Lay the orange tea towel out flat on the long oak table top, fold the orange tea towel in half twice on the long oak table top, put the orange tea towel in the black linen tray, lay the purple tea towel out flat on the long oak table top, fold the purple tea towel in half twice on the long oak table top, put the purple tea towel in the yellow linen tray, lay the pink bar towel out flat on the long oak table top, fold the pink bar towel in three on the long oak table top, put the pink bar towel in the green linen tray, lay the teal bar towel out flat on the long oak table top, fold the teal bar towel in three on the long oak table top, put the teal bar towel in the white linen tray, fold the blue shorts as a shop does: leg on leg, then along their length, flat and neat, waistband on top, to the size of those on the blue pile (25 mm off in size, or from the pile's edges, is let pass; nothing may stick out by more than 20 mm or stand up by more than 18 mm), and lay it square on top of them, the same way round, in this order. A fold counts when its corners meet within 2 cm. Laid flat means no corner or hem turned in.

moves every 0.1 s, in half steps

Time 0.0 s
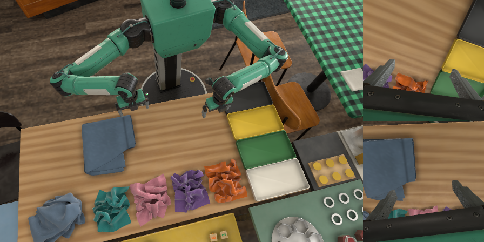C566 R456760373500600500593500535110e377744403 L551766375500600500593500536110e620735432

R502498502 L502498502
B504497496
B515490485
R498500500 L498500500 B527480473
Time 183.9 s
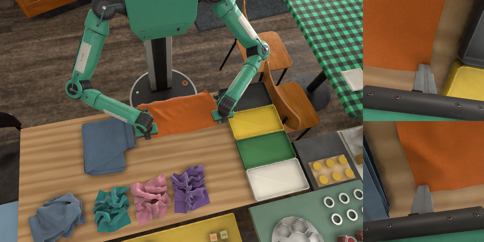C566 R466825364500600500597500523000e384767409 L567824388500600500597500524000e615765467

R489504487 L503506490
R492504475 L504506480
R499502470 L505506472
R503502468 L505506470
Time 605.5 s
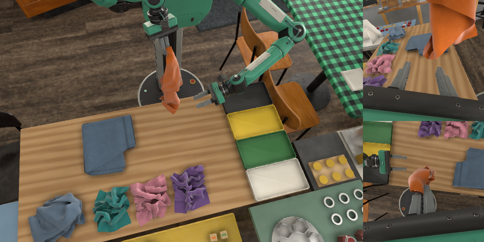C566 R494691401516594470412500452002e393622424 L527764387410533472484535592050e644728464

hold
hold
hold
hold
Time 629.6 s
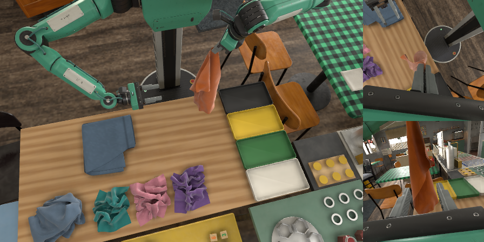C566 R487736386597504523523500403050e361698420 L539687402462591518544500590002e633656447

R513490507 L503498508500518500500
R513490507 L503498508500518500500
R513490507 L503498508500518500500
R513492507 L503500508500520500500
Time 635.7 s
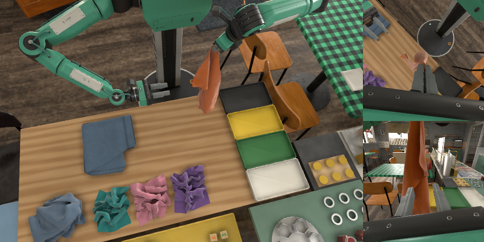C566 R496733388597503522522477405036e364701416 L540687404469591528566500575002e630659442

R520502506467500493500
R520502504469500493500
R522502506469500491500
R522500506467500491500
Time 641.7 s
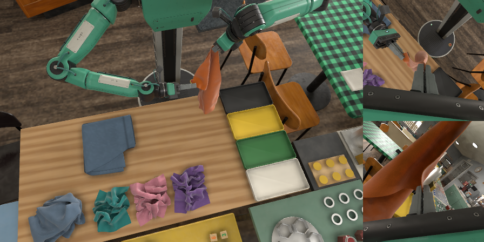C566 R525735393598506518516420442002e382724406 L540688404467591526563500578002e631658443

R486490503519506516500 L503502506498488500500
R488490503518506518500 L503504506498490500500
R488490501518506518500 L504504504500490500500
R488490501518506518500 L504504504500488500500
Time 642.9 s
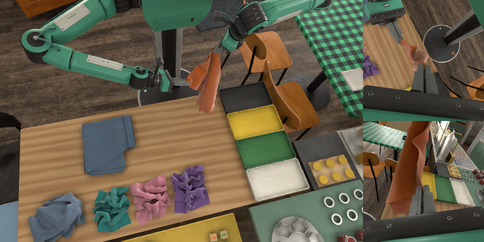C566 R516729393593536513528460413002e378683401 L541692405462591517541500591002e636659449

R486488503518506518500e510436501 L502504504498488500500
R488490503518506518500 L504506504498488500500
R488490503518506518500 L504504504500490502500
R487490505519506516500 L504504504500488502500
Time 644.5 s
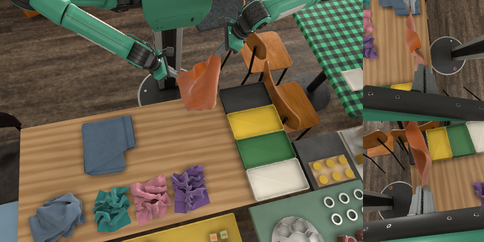C566 R504717395561578514523500403002e391634414 L543698407455589501503500600002e644659459

R487476505496500524500e525464514 L502508504500486504500
R488476503494500523500e523468512 L500508504500486504500
R486476503494500523500e521474510 L502510504500486502500
R483476504493500525500e517480508 L502508504500486502500
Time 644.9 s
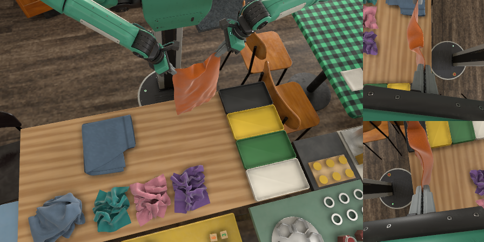C566 R501712395546588511523500403002e395626418 L544700407453588496493501600002e645660461

R483476506493500525500e518484506 L502510504500486502500
R483474504494500523500e518486504 L502508504500484504500
R483474504496500524500e518488502 L502508504500484504500
R483474504495500526500e518490498 L501508506500486502500
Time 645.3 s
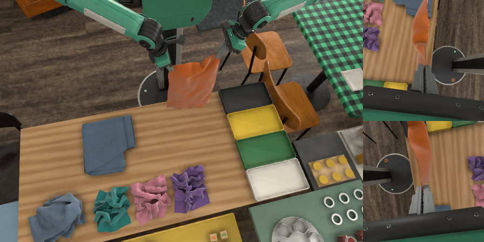C566 R498707396529595507522500403002e398623419 L544703408452587491482500598002e647661464

R485474507494500523500e519492496 L502508504500488502500
R489482505497500514500 L500504504498492502500
hold
hold
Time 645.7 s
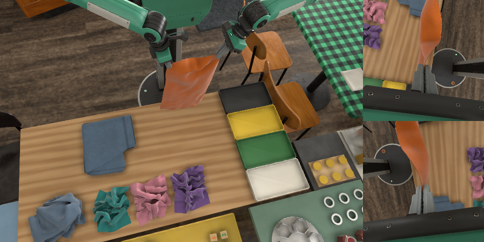C566 R496704396520598505522500403002e400621419 L544704408452587488477501597002e648661466

hold
hold
L500498502
R498500504 L498498502
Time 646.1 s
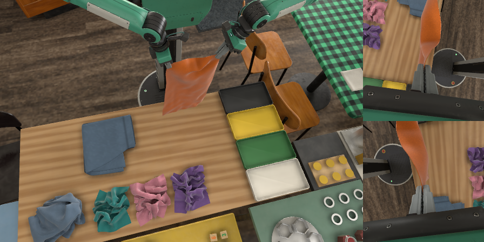C566 R496704396521598505522500403002e400621419 L544704408452587488477501597002e648661466

hold
hold
hold
hold
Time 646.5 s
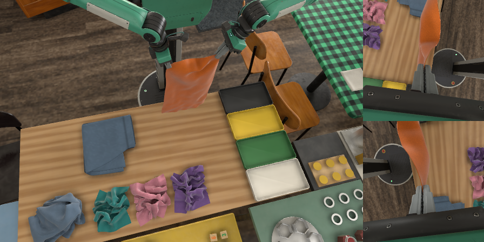C566 R496705396521598505522500403002e400621419 L544704408452587488477501597002e648661466

hold
R498498502
hold
hold
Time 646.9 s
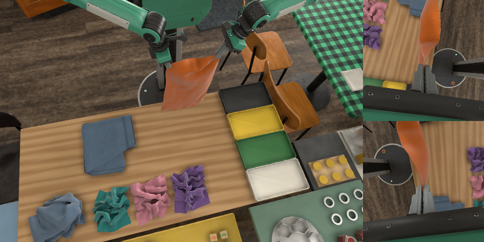C566 R496705396521598505522500403002e400622419 L544704408452587488477501597002e648661466

hold
hold
hold
hold
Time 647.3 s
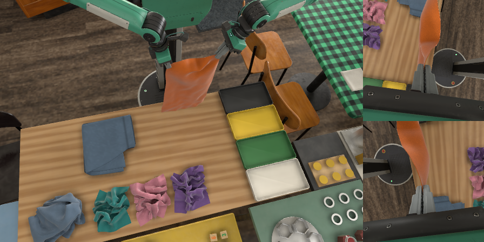C566 R496705396521598505522500403002e400622419 L544704408452587488477501597002e648661466

hold
hold
hold
hold
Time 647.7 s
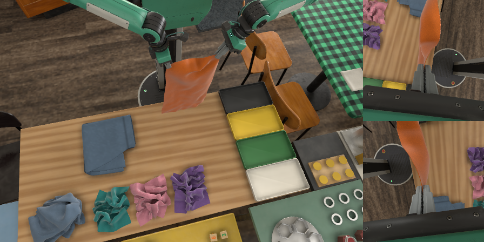C566 R496705396521598505522500403002e400622419 L544704408452587488477501597002e648661466

hold
hold
hold
hold
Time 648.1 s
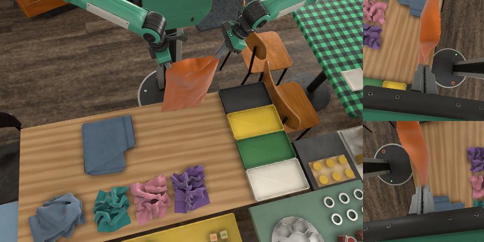C566 R496705396521598505522500403002e400622419 L544704408452587488477501597002e648661466

hold
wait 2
R489498527508498503500e489518489 L495498528510500501500
R481498550518498506500e478532482 L493498554520500504500
R476496560523500506500 L490498565523500506500
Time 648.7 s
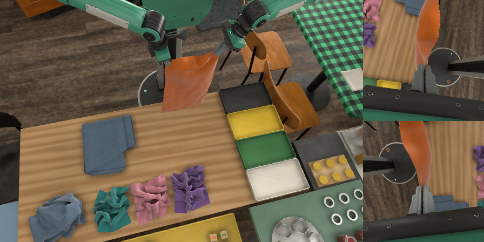C566 R494705401519598511523506403002e397625418 L544704413450587494477494597002e649661467

R476496562524500504500 L488500565523500506500
R478498562524500504500 L490500565524500504500
R480498562523500506500 L490500565524500504500
R482500561525500507500e495508493 L488498563525500507500e505504507
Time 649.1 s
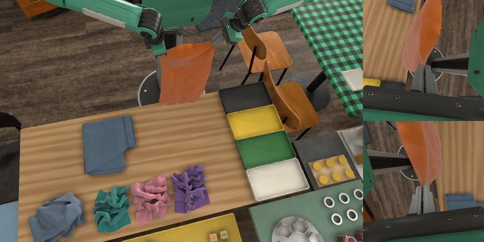C566 R489704414515595527522524405002e393628418 L541704427447585508477477595002e650663469

R484502561527500507500e497510492 L486498563525500507500
R484502561527500507500e497512490 L486500561525500507500
R484500561525500507500e497514490 L486500561525500507500
R484498559525500507500e497512490 L486500559525500507500
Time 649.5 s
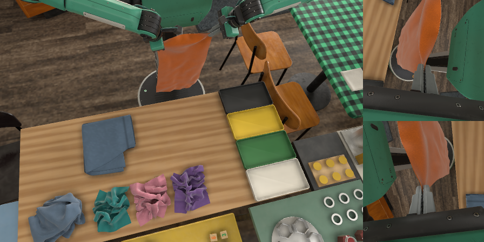C566 R486705426511589545521542412002e392630416 L539704439443579524479458588002e651665471

R486498557523500506500e499514488 L486500557525500507500
R490498537516500504500e501510490 L490498537516500504500
Re501504494
hold
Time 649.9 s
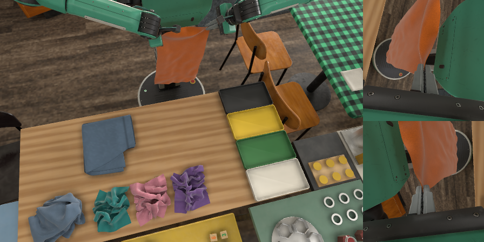C566 R484705434508583555519553417002e391632415 L537704447441574532480448583002e652666471

hold
hold
hold
hold
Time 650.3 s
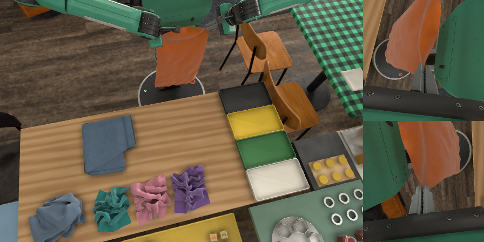C566 R484705434508583555519553417002e391632415 L537704447441574532480448583002e652666471

R500500502
R500506502e502508498 L500506502e498510496
R500520502e502522498 L500520502e498524496
R498534504e502536498 L500534502e498538496
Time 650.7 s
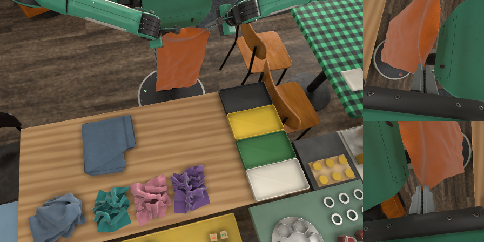C566 R484707434508583555519553417002e391634415 L537706447441574532480448583002e652668471

R498544502e502544496 L500544502e500544496
R500550502e503546492 L498550504e500546496
R500542502e503542494 L498542504e498542496
R500538504e502540498 L500538502e498538498
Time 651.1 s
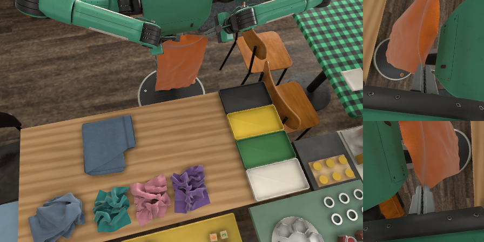C566 R484717434508583555519553417002e392643414 L537716447441574532480448583002e652677471

R498536504e502540500 L500538502e498540498
R498538504e502542498 L498538504e498542498
R500538502e502542498 L498538504e498540498
R500540502e502544496 L500540502e498542498
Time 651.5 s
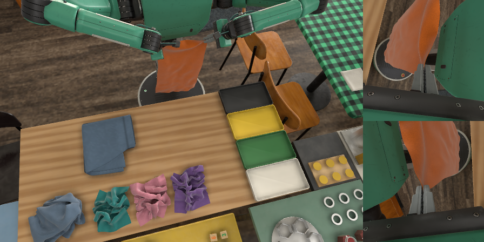C566 R484725434508583555519553417002e392651414 L537725447441574532480448583002e652686471

R500540502e502542496 L500540502e498542498
R498538502e502540498 L500536502e498542498
R498536502e502540498 L500536502e498540498
R498532502e500540500 L500532502e498538498
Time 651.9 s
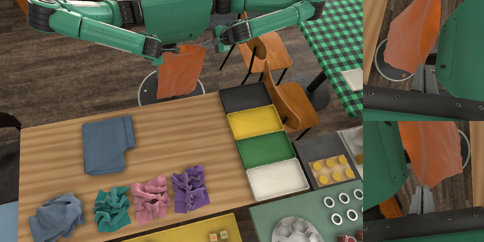C566 R484734434508583555519553417002e392660414 L537733447441574532480448583002e652695471

R500524502e500536504 L498522502e498532498
L498510502
hold
hold
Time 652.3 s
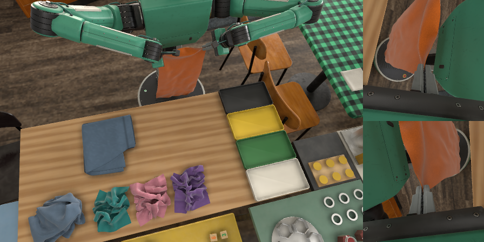C566 R484737434508583555519553417002e391664415 L537736447441574532480448583002e652699471

L500500504
hold
hold
hold
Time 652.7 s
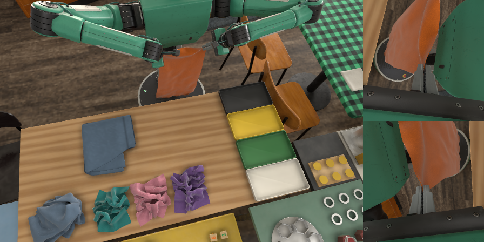C566 R484737434508583555519553417002e391664415 L537736447441574532480448583002e652699471

hold
hold
hold
hold
